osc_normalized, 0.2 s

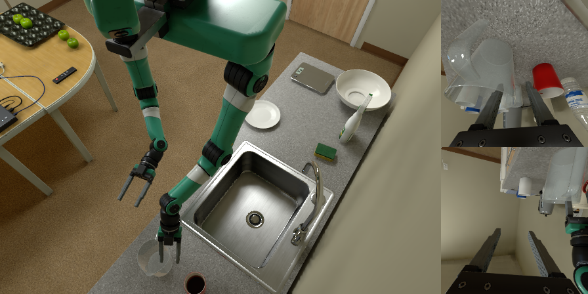R 347 -91 235, 99 7 -9, -8 100 0, 60. L 445 126 116, 54 18 -82, -40 91 -7, 48. Base. Camera 581 402 1261, -49 -24 -84, -44 90 0

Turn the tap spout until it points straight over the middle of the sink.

[0.000, 0.000, 0.000, 0.000, 0.000, 0.000, -0.50, 0.000, 0.000, 0.000, 0.000, 0.000, 0.000, -0.21, 0.000, 0.000, 0.000]
